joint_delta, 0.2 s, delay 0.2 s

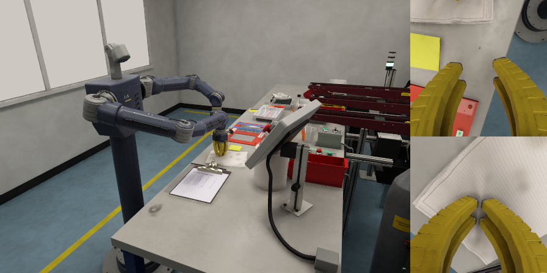R joints 73 -11 -90 65 -139 103 -6, 556 207 872, 0 0 -100, 77 -64 0, 4. L joints 77 69 -89 116 -115 82 125, 493 353 951, 6 -25 -97, -97 -22 0, 42. Camera 973 -1339 1661, -29 88 -38, 95 31 -3

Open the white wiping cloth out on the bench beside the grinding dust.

R500500500500500500500525 L500500500500500500500498
